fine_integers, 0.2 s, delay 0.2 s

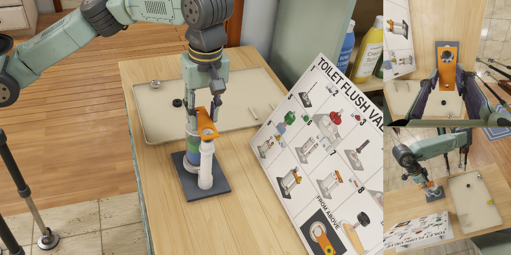R 695 -350 1058, 0 1 -100, -100 -4 0, 37. Base. Camera 513 -931 1565, 19 72 -66, 97 -25 1
69464,-35007,105835,-22609,21755,79,3701,0,0,0

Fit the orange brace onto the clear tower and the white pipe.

69474,-34987,105491,-22591,21789,88,2876,12,-7,-1
